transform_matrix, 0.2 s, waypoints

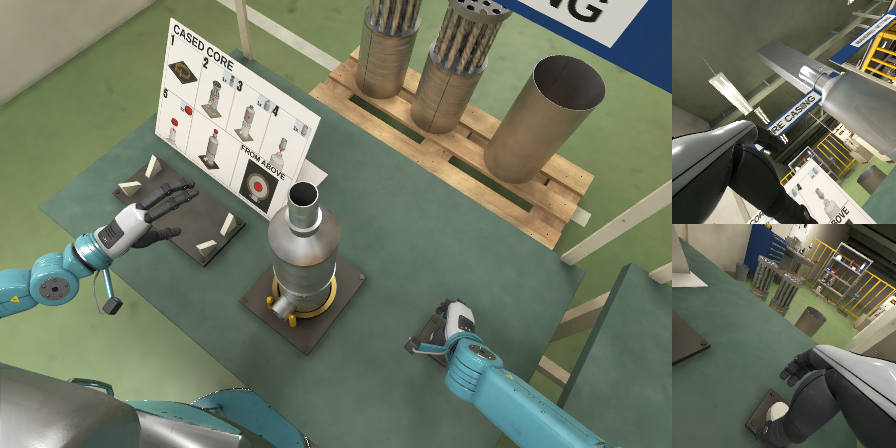R 380 -396 97, 0 19 -98, 94 -34 -6, 66, tips 15 6 125, 22 87 125, 4 87 125. L 452 105 250, 69 -54 -49, -35 35 -87, 96, tips 15 12 123, 21 -106 124, 4 -106 126. Base. Camera 150 -188 956, 43 3 -90, 19 -98 6
right matrix: 0.345 0.939 0.004 0.380 0.922 -0.339 0.189 -0.396 0.178 -0.062 -0.982 0.097; gripper: 0.066; thumb: 0.015 0.006 0.125; index: 0.022 0.087 0.125; middle: 0.004 0.087 0.125
left matrix: -0.636 -0.347 0.689 0.452 -0.770 0.347 -0.536 0.105 -0.054 -0.871 -0.488 0.250; gripper: 0.096; thumb: 0.015 0.012 0.123; index: 0.021 -0.106 0.124; middle: 0.004 -0.106 0.126
base: 0.000 0.000 0.000

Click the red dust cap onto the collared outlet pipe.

right matrix: 0.496 0.868 0.009 0.356 0.860 -0.493 0.134 -0.438 0.121 -0.058 -0.991 0.091; index: 0.022 0.088 0.125
left matrix: -0.636 -0.347 0.690 0.452 -0.770 0.347 -0.535 0.105 -0.054 -0.871 -0.488 0.250
